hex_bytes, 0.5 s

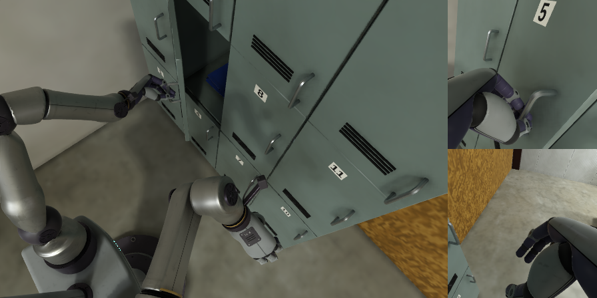R 157 801 106, 30 92 26, 49 9 -87, 46, tips 17 20 137, 25 82 138, 6 82 138, -15 82 134. L -125 936 582, 82 56 4, 6 0 -100, 0, tips 17 -45 136, 23 -55 136, 5 -61 138, -12 -57 133. Camera 1931, 6 92 38, 100 -6 0

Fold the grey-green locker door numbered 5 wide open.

94584E8267D480955498880180680280080080080080080080080080061275C53270675389FFFF80080080080080080080080D7FA800800800
